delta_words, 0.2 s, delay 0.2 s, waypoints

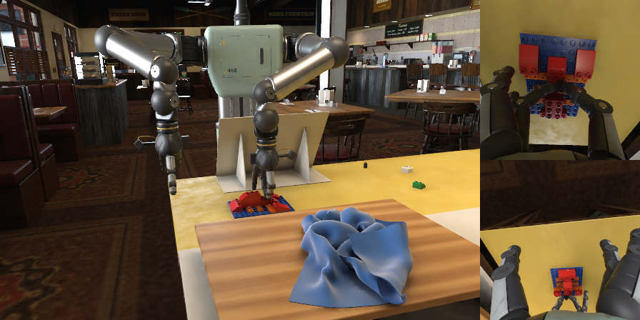R -210 328 996, 0 100 0, -21 0 98, 126, tips 0 -76 145, 23 102 129, 0 73 147, -23 102 129. L 73 398 1060, 0 100 0, 21 0 -98, 12, tips 0 17 145, 23 -77 145, 0 -13 145, -23 -78 145. Base. Camera 450, -1 26 97, 100 3 0

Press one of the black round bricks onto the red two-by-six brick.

R right 0 tipaway 0t500501500i500500500m500500500r500500500 L up 6 tipright 1 open 9t500504500i500500500m500495501r500500500 B500500500
